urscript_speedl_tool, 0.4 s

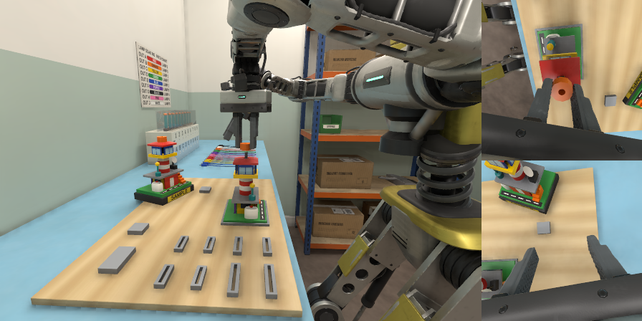R -44 89 779, -50 87 -4, -9 0 100, 66. L 12 84 562, 0 100 0, -93 0 37, 26. Base. Camera 274, 0 22 98, 100 0 0

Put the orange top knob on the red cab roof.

speedl(in_tool([0.000, 0.000, 0.000, 0.00, 0.00, 0.00]), a=5) # right
rq_move(101) # right
speedl(in_tool([-0.002, -0.001, 0.009, 0.00, 0.00, 0.00]), a=5) # left
rq_move(255) # left
set_base([0.000, 0.000, 0.000])
